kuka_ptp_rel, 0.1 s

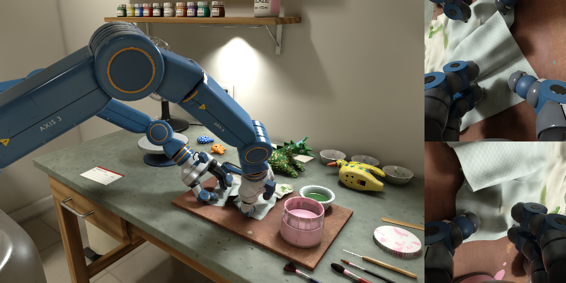R joints 20 46 -10 80 20 30 -47, 602 -376 46, 42 17 -89, 90 0 43, 31, tips 0 -28 116, 15 26 118, -15 25 118. L joints -7 83 36 63 -38 19 28, 591 -260 40, 26 -71 -66, -93 0 -37, 28, tips 0 25 115, 15 -25 117, -15 -25 118. Torso joints 131. Camera -23 -741 491, 72 59 -37, 63 -78 -1

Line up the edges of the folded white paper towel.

R: GRIP(34.0)
L: GRIP(30.1)
